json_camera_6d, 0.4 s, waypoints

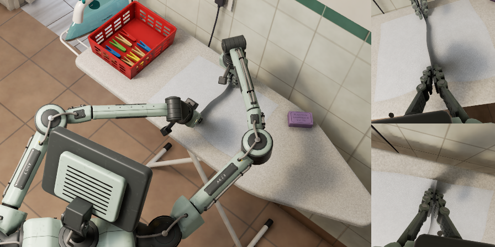R 163 -144 1885, 7 39 92, 77 57 -30, 3. L 38 -18 1792, 29 9 95, 78 56 -29, 3. Camera 2397, 7 -54 -84
{"right": {"position": [0.163, -0.144, 1.885], "rotation": [0.637, -0.724, 0.264, 0.768, 0.566, -0.301], "gripper": 0.003}, "left": {"position": [0.038, -0.018, 1.792], "rotation": [0.559, -0.824, -0.095, 0.775, 0.560, -0.292], "gripper": 0.003}}

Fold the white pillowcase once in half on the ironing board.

{"right": {"position": [0.163, -0.144, 1.885], "rotation": [0.638, -0.724, 0.264, 0.767, 0.567, -0.300], "gripper": 0.020}, "left": {"position": [0.038, -0.018, 1.792], "rotation": [0.558, -0.824, -0.094, 0.776, 0.559, -0.293], "gripper": 0.006}}
